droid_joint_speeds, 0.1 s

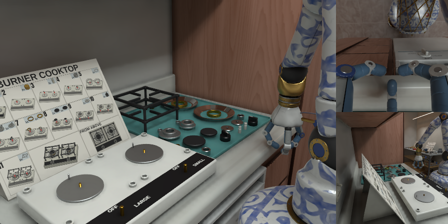R joints 28 6 -22 140 4 35 -113, 243 -217 13, 0 0 -100, 51 86 0, 23, tips 0 -20 132, 17 10 133, -17 10 133. Torso joints 530. Base. Camera -48 649 472, 61 -70 -36, -76 -65 -2

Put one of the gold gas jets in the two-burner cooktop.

[-0.05, -0.18, 0.02, -0.09, -0.13, 0.26, 0.17, 0.83, 0.000, 0.000, 0.000, 0.000, 0.000, 0.000, 0.000, 0.000, 0.000, 0.000, 0.000, 0.000, 0.00]
